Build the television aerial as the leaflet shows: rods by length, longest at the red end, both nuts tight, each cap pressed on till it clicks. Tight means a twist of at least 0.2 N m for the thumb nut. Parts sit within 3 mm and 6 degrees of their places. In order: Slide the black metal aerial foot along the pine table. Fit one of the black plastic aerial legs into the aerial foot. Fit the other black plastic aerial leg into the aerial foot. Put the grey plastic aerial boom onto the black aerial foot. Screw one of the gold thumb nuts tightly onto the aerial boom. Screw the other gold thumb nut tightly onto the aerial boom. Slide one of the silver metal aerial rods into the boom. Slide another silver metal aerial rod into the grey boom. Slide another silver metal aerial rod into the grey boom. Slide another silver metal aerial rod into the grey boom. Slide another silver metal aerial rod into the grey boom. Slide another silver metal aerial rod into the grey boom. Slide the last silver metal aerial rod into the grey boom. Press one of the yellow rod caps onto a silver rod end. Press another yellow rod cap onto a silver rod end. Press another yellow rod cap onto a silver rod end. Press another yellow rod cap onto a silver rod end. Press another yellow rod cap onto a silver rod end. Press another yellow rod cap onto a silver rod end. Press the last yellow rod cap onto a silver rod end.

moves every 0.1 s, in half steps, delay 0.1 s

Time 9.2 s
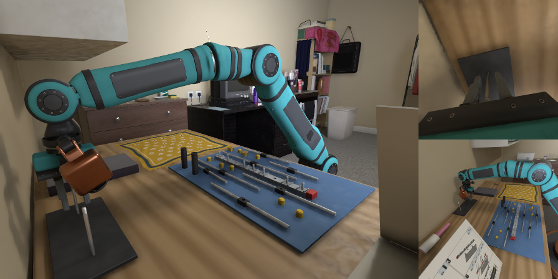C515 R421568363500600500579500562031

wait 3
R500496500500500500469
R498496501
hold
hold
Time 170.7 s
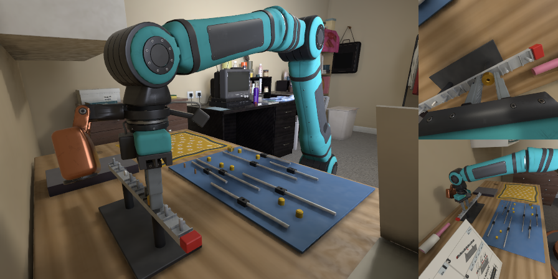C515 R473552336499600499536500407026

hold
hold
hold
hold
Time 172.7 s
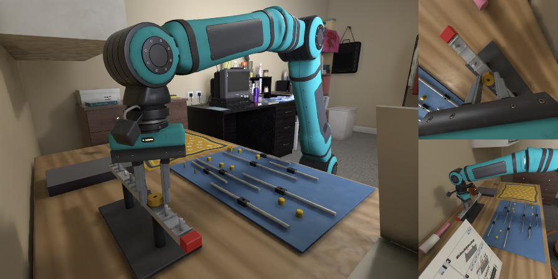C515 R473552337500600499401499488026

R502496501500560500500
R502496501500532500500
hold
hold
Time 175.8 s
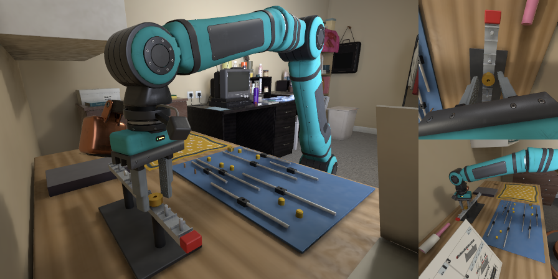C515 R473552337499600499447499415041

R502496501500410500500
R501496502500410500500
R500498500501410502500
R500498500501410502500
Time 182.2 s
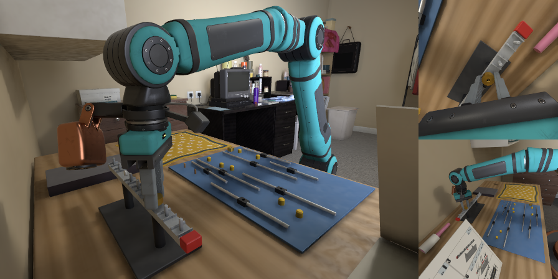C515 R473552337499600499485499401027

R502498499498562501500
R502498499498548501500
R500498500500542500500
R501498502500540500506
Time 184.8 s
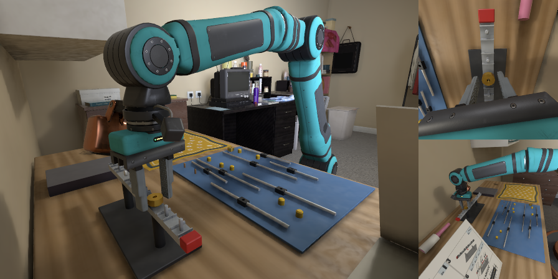C515 R473552337499600499437499423041

R502498501501422502500
R502498501501414502500
R501496502501410502500
R500496500501410502500
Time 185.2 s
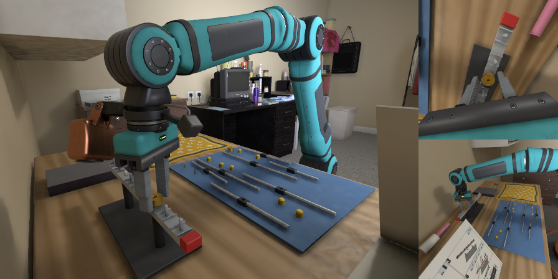C515 R473552337499600499471499404041

R500496500501410502500
R502498501501410502500
R502498501500424500500
R502498501500450500500
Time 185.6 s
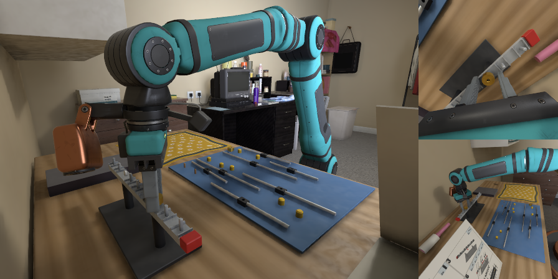C515 R473552337498600499517499401041

hold
hold
hold
hold
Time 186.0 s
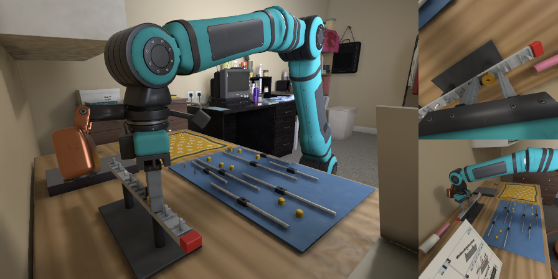C515 R473552337499600499533500406041

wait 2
R502496501500500500497
hold
R502496499500500500497
hold
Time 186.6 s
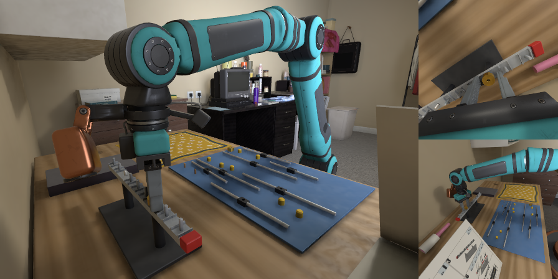C515 R473552337499600499533499406035

R502498499500500500497
hold
R502498501500500500497
hold
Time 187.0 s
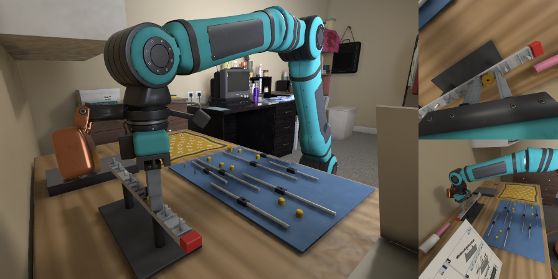C515 R473552336499600499533499406029

R501496502500500500497
hold
R501496502500500500497
hold
R502496501500500500497
hold
R502496501500500500497
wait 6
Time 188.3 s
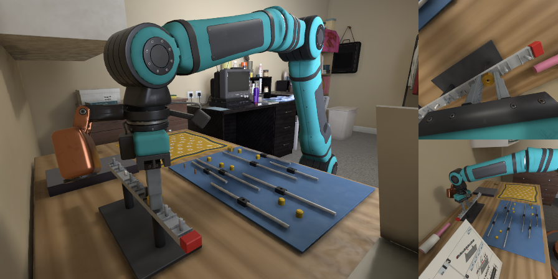C515 R473552337499600499533500405026

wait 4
R500496500
hold
hold
hold
R502496499498504501500
R502496501498512501500
R502496501498522501500
R502496501500528500500
R502496501500530500500
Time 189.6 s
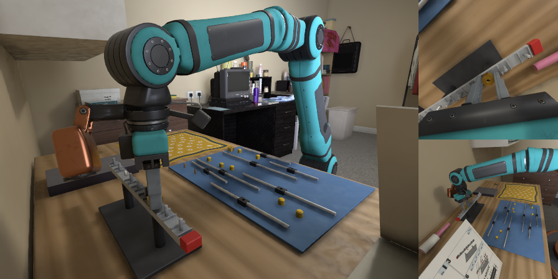C515 R473552337499600499527499404026

R501496502500532500497
R500496500500532500497
R501496502500532500497
R502498501500532500500
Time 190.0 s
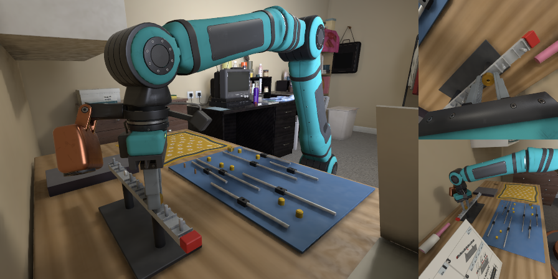C515 R473552337499600499511499401025

R502498501500528500500
R502498501500524500500
R502498499500518500500
R502498499500514500500
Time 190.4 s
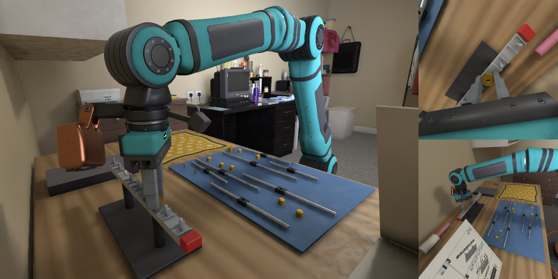C515 R473552337499600499497499400026

R502498499500512500500
R502498501500512500500
R502498501500512500500
R502498501500512500500
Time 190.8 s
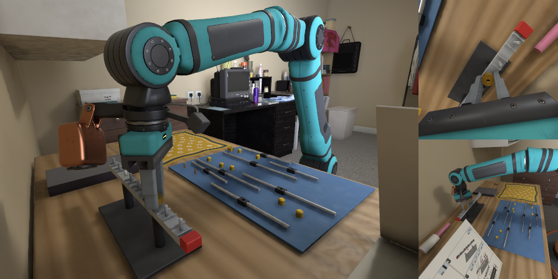C515 R473552337499600499491499400026

R501498502500512500500
R502498501500498500500
R502498501500494500500
hold
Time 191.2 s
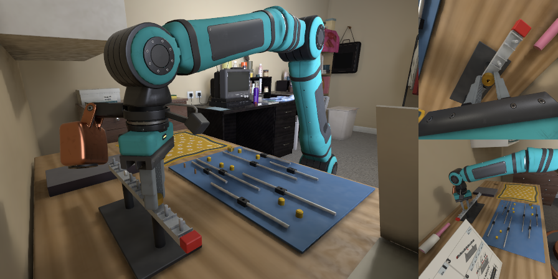C515 R473552337499600500488499401026

hold
hold
R502498501500500500515
hold
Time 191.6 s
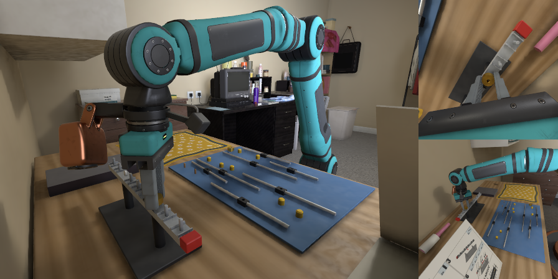C515 R473552337499600500490499400026

hold
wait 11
R500496500500492500500
R500496500500478500500
R500496500500464500500
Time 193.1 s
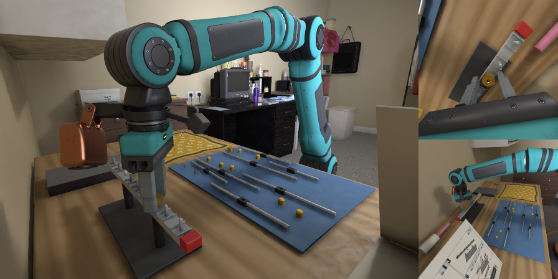C515 R473552337499600500492500400041

R501498502501454502500
R501498502501448502500
R501498502501446502500
R502496501500454500500
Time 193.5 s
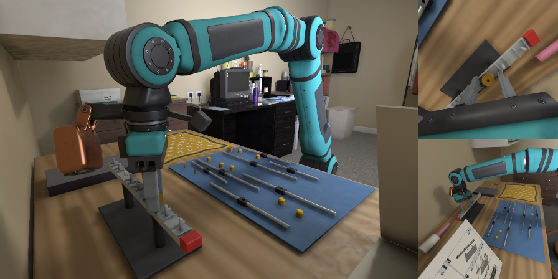C515 R473552337499600500515500401041

R502496501500470500500
hold
hold
hold
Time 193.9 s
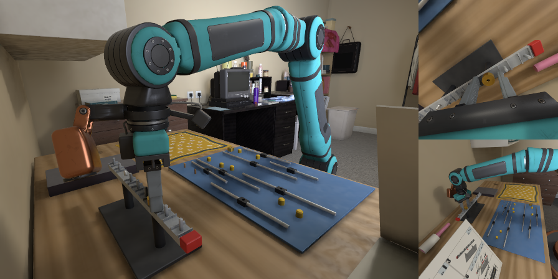C515 R473552337499600500531500405041

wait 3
R501498502500500500492
hold
R501498502500500500492
hold
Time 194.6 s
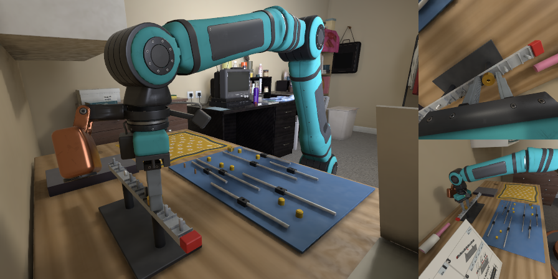C515 R473552337499600500531500405033

R502496501500500500492
hold
hold
hold
R502496501500500500492
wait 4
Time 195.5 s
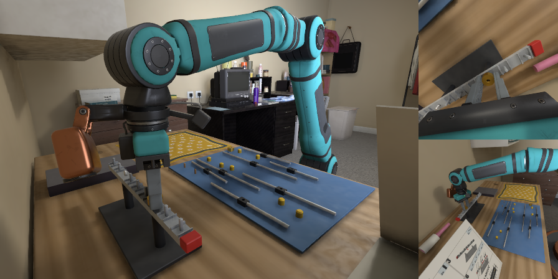C515 R473552337499600500531500405025

hold
hold
R500496500
hold
hold
hold
hold
R502496501
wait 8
R502496501500504500500
R502496501500512500500
R502496499500522500500
R500496500500528500500
R500496500500530500500
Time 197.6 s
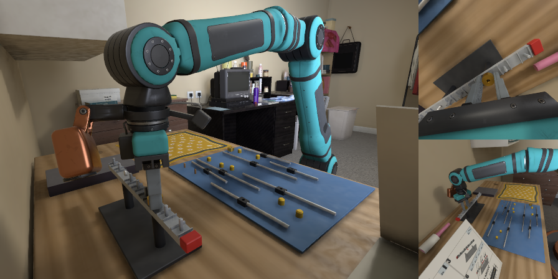C515 R473552337499600500527500404025

R500496500498530501500
R502496501498530501500
R502496501498532501500
R502498501500500500500
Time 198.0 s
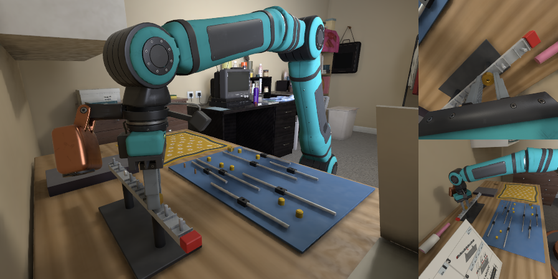C515 R473552337499600500512500401024

hold
hold
hold
hold
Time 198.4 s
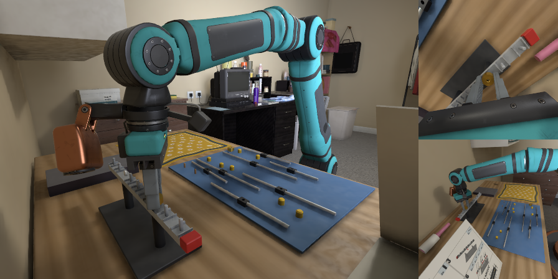C515 R473552337499600499510499401024

R502498501500496500517
hold
hold
hold
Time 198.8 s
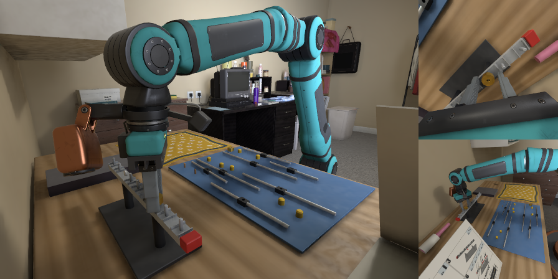C515 R473552337499600499512499401041

R500496500
hold
hold
hold
R502498501
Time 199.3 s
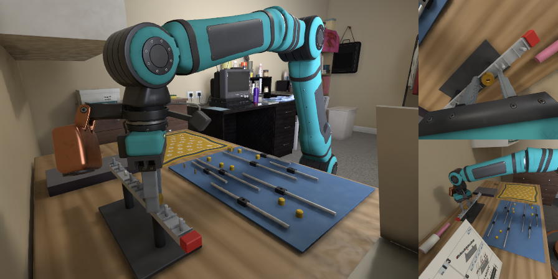C515 R473552336499600499513500401041

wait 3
R502486501
R502472501
R503444503
R507422511500498500500
R515420541500486500500
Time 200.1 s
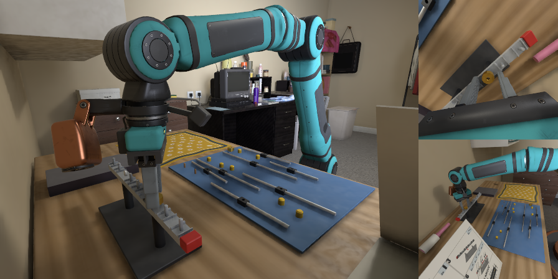C515 R473549337499600499513500401041

R526432574500472500500
R536458602500458500500
R541480613500452500500
R541496613500448500500
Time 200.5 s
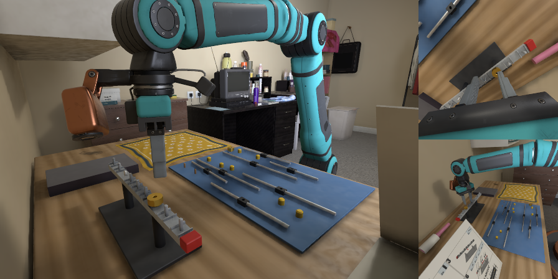C515 R476539344499600499523499403041

R540502609500448500500
R538504604502448499500
R535504600502448501500
R535504598502448501500
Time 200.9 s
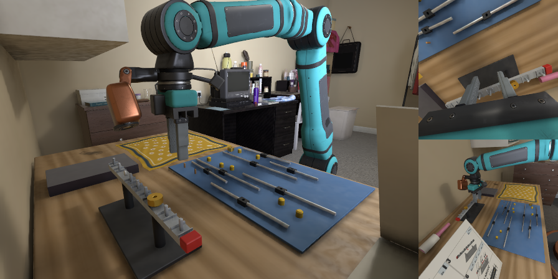C515 R482539361499600499548499412041

R535504598500448500500
R534502596500448500500
R535502592500446500500
R537504590502446499500
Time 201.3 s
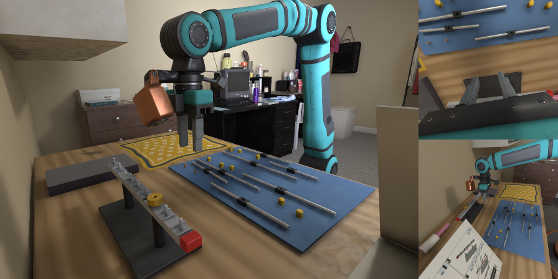C515 R487540375499600499570500428041

R536504588502446499500
R534502586502448499500
R532502587500448500500
R531504585500448500500
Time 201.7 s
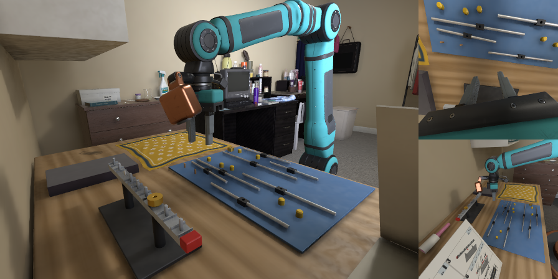C515 R492540388499600499587500451041

R531506585500448500500
R531506583502448499500
R529506583502448499500
R531506583502448499500
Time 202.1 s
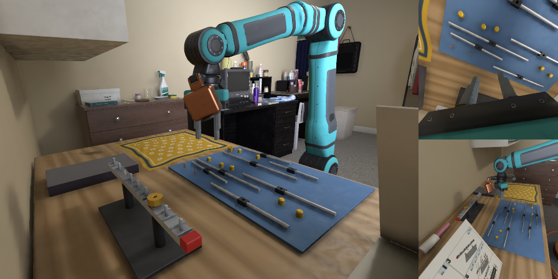C515 R496542401500600499597500476041

R532506587500448500500
R532504589500448500500
R531502591500448500500
R531502593502446499500
